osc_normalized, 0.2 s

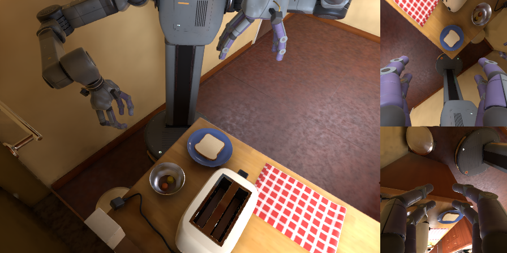R 520 -287 146, -2 31 -95, -94 32 12, 41, tips 22 -32 176, 22 29 175, -22 29 175, -22 -29 175. L 518 134 452, 0 0 -100, 0 -100 0, 151, tips 22 88 176, 22 -88 176, -22 -88 176, -22 88 176. Camera 1097 -121 820, -62 11 -78, 8 99 8

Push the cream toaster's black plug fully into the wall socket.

[0.142, 0.032, -0.039, -0.032, -0.054, 0.217, 0.37, 0.000, 0.000, 0.000, 0.000, 0.000, 0.000, 0.000, 0.000, 0.000, 0.000, 0.000, 0.000, 0.000, -0.001, 0.000, 0.000, 0.000, 0.000, -1.00, 0.000, 0.000, 0.000, 0.000, 0.000, 0.000, 0.000, 0.000, 0.000, 0.000, 0.000, 0.000]
